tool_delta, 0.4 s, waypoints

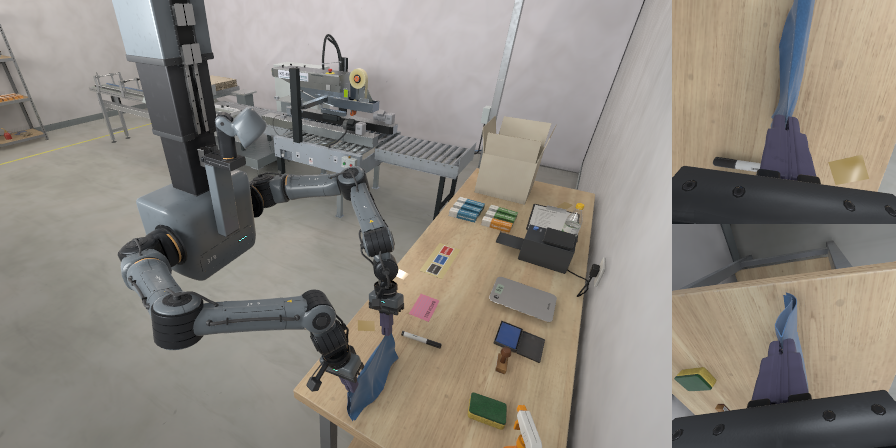R 44 869 599, 29 96 5, -82 22 52, 2. L 159 869 786, 6 96 -28, -82 21 53, 2. Base. Camera 1898, 0 53 85, 100 0 0

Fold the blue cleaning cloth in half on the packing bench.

R504559528520500495502 L495559528520500504498 B500500500
